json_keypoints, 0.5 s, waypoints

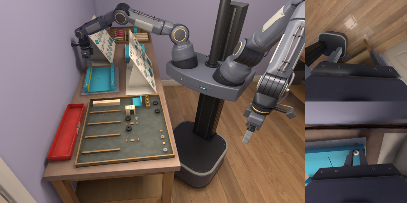R 375 -717 70, -1 0 -100, -65 -76 0, 17. L 377 370 141, 0 -1 -100, 100 7 0, 90. Base. Camera 1025 420 713, -60 -51 -62, -65 76 0
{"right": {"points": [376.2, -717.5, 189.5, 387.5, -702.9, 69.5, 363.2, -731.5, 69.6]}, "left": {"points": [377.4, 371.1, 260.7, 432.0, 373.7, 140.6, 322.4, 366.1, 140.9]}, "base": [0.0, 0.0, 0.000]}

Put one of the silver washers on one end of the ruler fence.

{"right": {"points": [376.1, -717.3, 189.4, 390.9, -698.4, 69.3, 359.5, -735.4, 69.5]}, "left": {"points": [377.6, 371.3, 260.7, 432.2, 373.7, 140.6, 322.5, 366.1, 140.8]}, "base": [0.0, 0.1, 0.000]}
